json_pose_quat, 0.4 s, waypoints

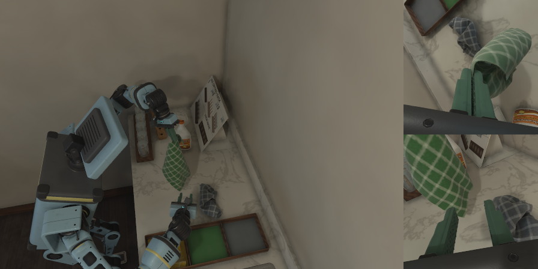R 539 -164 209, 27 90 -34, 95 -30 -3, 35. L 528 41 388, 27 -35 -90, -61 66 -44, 2. Base. Camera 432 -929 1396, 16 68 -71, 98 -22 1
{"right": {"position": [0.539, -0.164, 0.209], "rotation": [0.350, -0.665, -0.476, -0.456], "gripper": 0.035}, "left": {"position": [0.528, 0.041, 0.388], "rotation": [0.066, -0.353, 0.908, -0.217], "gripper": 0.002}, "base": [0.000, 0.000, 0.000]}

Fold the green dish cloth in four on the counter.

{"right": {"position": [0.542, -0.157, 0.209], "rotation": [0.385, -0.628, -0.508, -0.446]}, "left": {"position": [0.519, 0.042, 0.389], "rotation": [0.090, -0.223, 0.955, -0.176], "gripper": 0.000}}
